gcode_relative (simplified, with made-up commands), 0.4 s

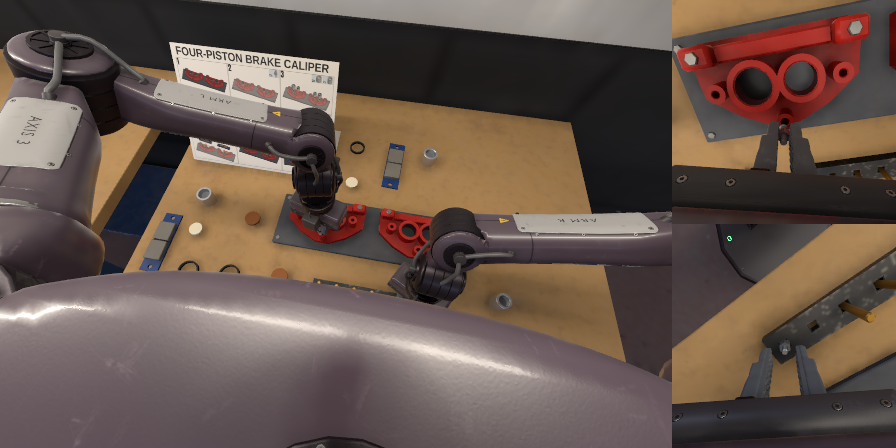R 258 -126 46, 0 0 -100, 49 87 0, 24. L 383 99 82, 0 0 -100, -25 -97 0, 11. Base. Camera 116 11 690, 42 8 -90, 19 -98 0

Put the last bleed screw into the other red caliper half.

T1 G91 G1 X-1.1 Y2.0 Z-14.1 A-0.1 B0.2 C0.1 S0.3
T2 G91 G1 X0.0 Y0.0 Z0.0 A0.0 B0.0 C0.0 S0.0
